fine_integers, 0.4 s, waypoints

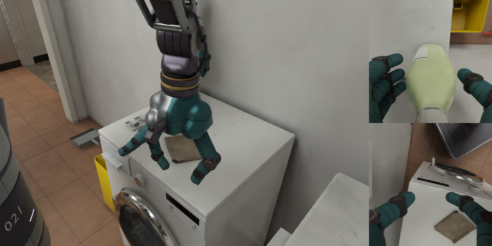R 531 146 1004, -1 -1 -100, -86 51 1, 69, tips 0 -50 230, 37 162 209, 0 48 233, -37 164 206. L 551 804 1003, 0 1 -100, -71 71 0, 122, tips 0 78 232, 37 -72 235, 0 -72 235, -37 -72 235. Camera 541 -377 1506, 0 83 -56, 100 0 0
53066,14627,100400,15455,-27184,21,6947,0,-5017,23024,3685,16170,20898,0,4760,23267,-3685,16408,20641,55062,80376,100343,-12005,28975,101,12159,0,7758,23190,3685,-7232,23458,0,-7231,23465,-3685,-7234,23478

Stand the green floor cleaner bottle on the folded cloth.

53070,14643,100391,15454,-27181,19,6977,0,-5091,23037,3685,16537,20539,0,4735,23282,-3685,16390,20619,55064,80392,100373,-11995,28959,108,11140,0,7316,23197,3685,-6660,23458,0,-6659,23464,-3685,-6686,23477
